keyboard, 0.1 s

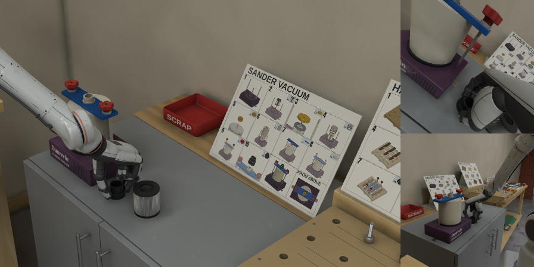R -219 1092 1518, 0 100 0, 68 0 73, 36, tips 21 36 176, 34 94 178, 8 94 177, -14 60 80, -31 60 72. Base. Camera 1114, 1 51 86, 100 -1 0

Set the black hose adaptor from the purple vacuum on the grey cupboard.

> r1 x6 thumb -1 -12 2 index 1 7 1 middle 0 7 2 ring 0 -2 0
